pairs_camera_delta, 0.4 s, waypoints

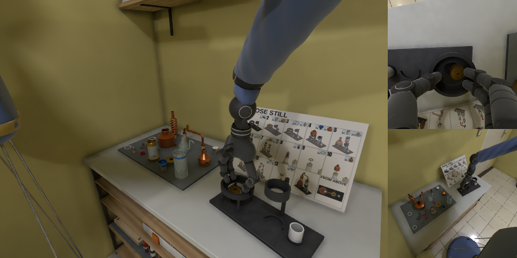R 149 179 690, 4 91 42, -56 -33 76, 49, tips 0 -36 177, 15 35 178, -15 35 178. Base. Camera 535, -5 -92 -38

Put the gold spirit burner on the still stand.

position x=+0 y=-5 z=-2 grip=+3 thumb thumb_x=+0 thumb_y=-2 thumb_z=+0 index index_x=+0 index_y=+2 index_z=+0 middle middle_x=+0 middle_y=+2 middle_z=+0 | base forward=+1 left=-1 turn_left=+0.0
